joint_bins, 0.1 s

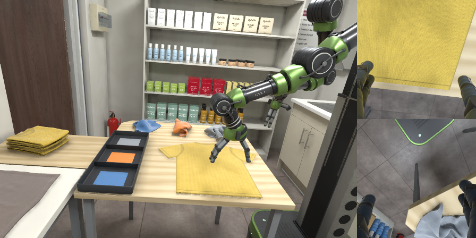R joints -23 -32 117 -31 -113 -38, 230 -229 122, 11 -8 -99, 51 86 -1, 126, tips 0 -75 146, 12 74 147, -12 74 147. L joints 0 44 23 0 -107 0, 601 222 111, 0 0 -100, -100 0 0, 126, tips 0 75 145, 12 -74 147, -12 -74 147. Torso joints 825. Base. Camera 882 952 534, -8 -94 -34, -100 5 8

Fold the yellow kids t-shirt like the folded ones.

127 128 128 128 128 129 255 128 128 128 128 128 128 128 128 128 128 126 131 128 127 128 255 128 128 128 128 128 128 128 128 128 128 130 132 126
